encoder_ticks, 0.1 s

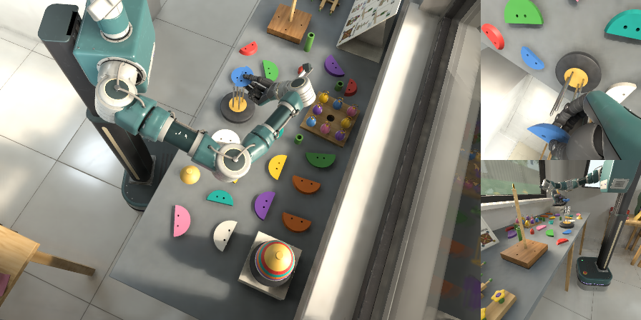R joints 72 23 -80 79 126 -96 83, 401 69 1016, -90 44 1, 0 2 -100, 9, tips 16 35 124, 24 59 125, 6 58 125, -10 43 56, -22 42 51. Torso joints 729. Base. Camera 384 -652 2061, 1 38 -93, 100 6 4
2864,2314,1133,2953,3481,960,2992,9,16,35,124,24,59,125,6,58,125,-10,43,56,-22,42,51,729,0,0,2048

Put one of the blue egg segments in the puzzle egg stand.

2857,2312,1129,2949,3470,966,2984,0,17,51,118,22,51,122,6,51,122,-10,44,55,-22,42,51,729,0,0,2048
